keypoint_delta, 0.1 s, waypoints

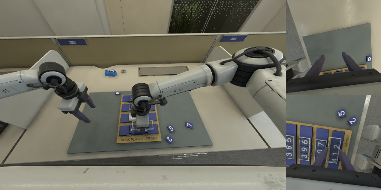R -2 501 190, 1 100 0, 5 0 -100, 49. L -278 453 233, 0 100 0, 0 0 100, 75. Base. Head 0 52. Camera 572, 0 79 61, 100 0 0

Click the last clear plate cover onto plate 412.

R483507487498499490497500508 L500500499 B500500500 E496496
